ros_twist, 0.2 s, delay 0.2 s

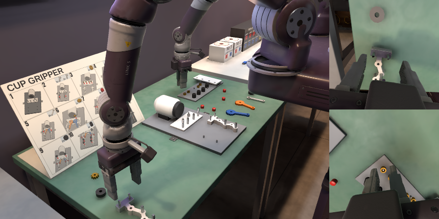R 548 -132 62, 1 0 -100, 86 -50 0, 22. L 294 492 67, -1 -1 -100, -13 -99 1, 64. Base. Camera -127 858 571, 54 -69 -47, -79 -61 -2

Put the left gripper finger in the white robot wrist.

right_twist: {linear: {x: 0.000, y: 0.000, z: 0.000}, angular: {x: 0.00, y: 0.00, z: 0.00}}
right_gripper: {position: 0.022}
left_twist: {linear: {x: -0.001, y: -0.002, z: 0.000}, angular: {x: 0.00, y: -0.02, z: 0.00}}
left_gripper: {position: 0.064}
cmd_vel: {linear: {x: 0.000, y: 0.000}, angular: {z: 0.00}}
